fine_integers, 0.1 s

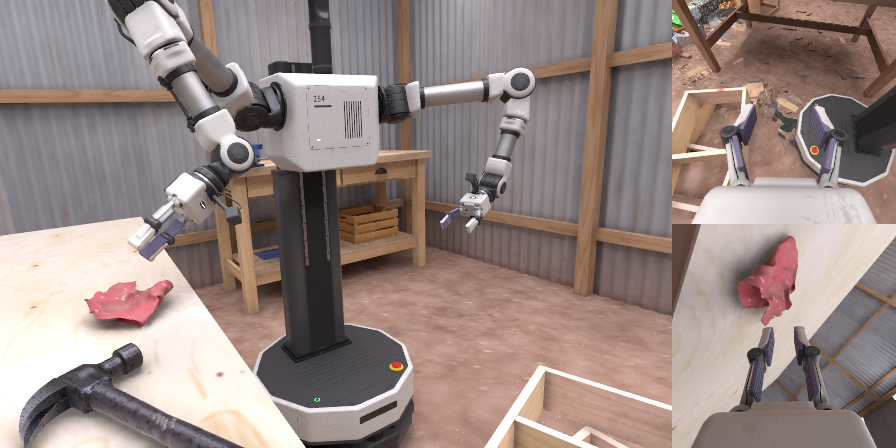R 431 -564 874, 17 -79 -59, 59 -40 70, 26. L 340 252 757, 15 -89 -43, -99 -17 0, 70. Camera 1146 -615 1035, -84 49 -22, 51 86 -6
43071,-56449,87432,20654,7885,-1714,2619,33955,25243,75701,16797,-14142,10622,7007

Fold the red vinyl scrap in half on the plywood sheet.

42733,-56484,86150,20362,6434,-507,2620,33931,25223,75716,16789,-14138,10622,7006
